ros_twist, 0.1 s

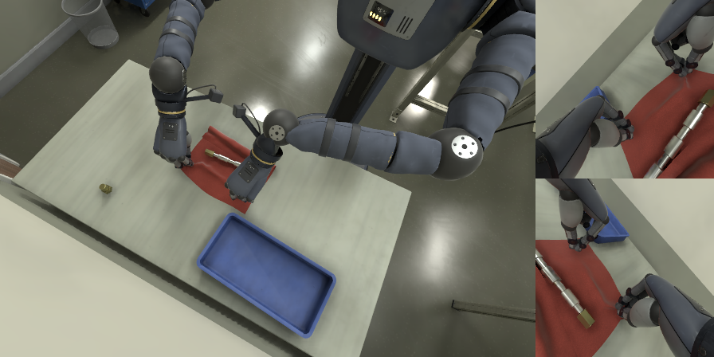R 612 -265 906, 2 1 -100, 89 47 2, 0, tips 16 45 124, 24 51 126, 5 44 124, -10 41 58, -21 41 52. L 601 -98 906, 2 0 -100, -98 17 -2, 0, tips 15 -41 126, 23 -48 125, 8 -48 126, -10 -41 57, -21 -41 52. Camera 756 48 1536, -33 -16 -93, -54 84 5

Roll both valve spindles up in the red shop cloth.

right_twist: {linear: {x: -0.004, y: -0.006, z: 0.016}, angular: {x: 0.00, y: 0.00, z: 0.00}}
right_gripper: {position: 0.000}
right_thumb: {thumb_x: 0.000, thumb_y: 0.000, thumb_z: 0.000}
right_index: {index_x: 0.000, index_y: 0.000, index_z: 0.000}
right_middle: {middle_x: 0.000, middle_y: 0.000, middle_z: 0.000}
right_ring: {ring_x: 0.000, ring_y: 0.000, ring_z: 0.000}
right_little: {little_x: -0.004, little_y: 0.011, little_z: -0.009}
left_twist: {linear: {x: -0.005, y: -0.002, z: 0.021}, angular: {x: 0.00, y: 0.00, z: 0.00}}
left_gripper: {position: 0.000}
left_thumb: {thumb_x: -0.006, thumb_y: 0.127, thumb_z: 0.045}
left_index: {index_x: 0.021, index_y: -0.085, index_z: 0.037}
left_middle: {middle_x: 0.002, middle_y: -0.094, middle_z: 0.039}
left_ring: {ring_x: -0.009, ring_y: -0.018, ring_z: 0.003}
left_little: {little_x: 0.000, little_y: 0.000, little_z: 0.000}
